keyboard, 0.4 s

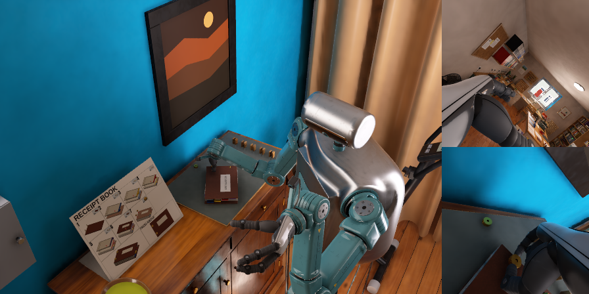R -75 1296 1603, 0 100 0, -6 0 100, 9, tips 18 31 106, 18 64 108, 7 45 63. L 17 728 636, -99 0 -11, -11 0 99, 96, tips 15 12 123, 21 -106 124, 4 -106 125. Base. Camera 1339, -2 59 81, 100 3 0

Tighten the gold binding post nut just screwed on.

R> a1 w1 q43 z6 thumb 0 -3 0 index -1 3 0
